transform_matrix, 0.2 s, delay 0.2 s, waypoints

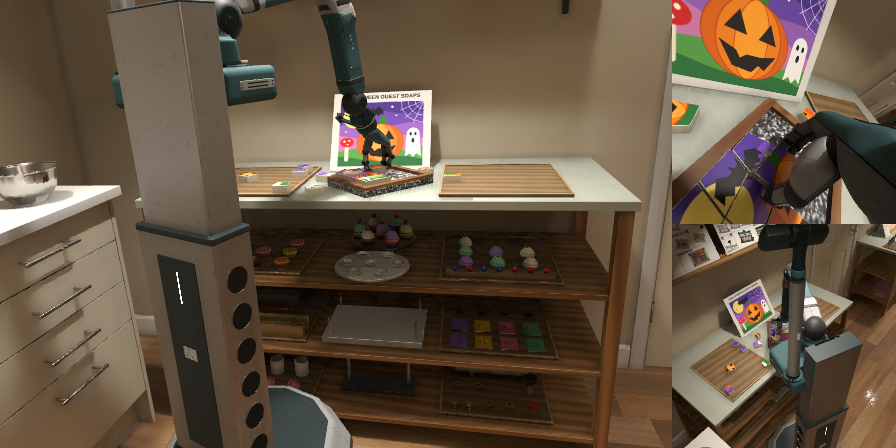R 578 -90 57, -3 14 -99, 92 -38 -9, 49, tips 14 14 124, 21 78 125, 4 78 125. Base. Camera -831 -954 402, 77 56 -31, 57 -82 -6
matrix: 0.387 0.922 -0.033 0.578 0.915 -0.379 0.142 -0.090 0.118 -0.085 -0.989 0.057; gripper: 0.049; thumb: 0.014 0.014 0.124; index: 0.021 0.078 0.125; middle: 0.004 0.078 0.125
base: 0.000 0.000 0.000

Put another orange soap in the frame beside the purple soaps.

matrix: 0.398 0.906 -0.142 0.580 0.912 -0.375 0.167 -0.088 0.099 -0.196 -0.976 0.053; gripper: 0.035; thumb: 0.016 0.022 0.123; index: 0.021 0.073 0.125; middle: 0.004 0.074 0.125
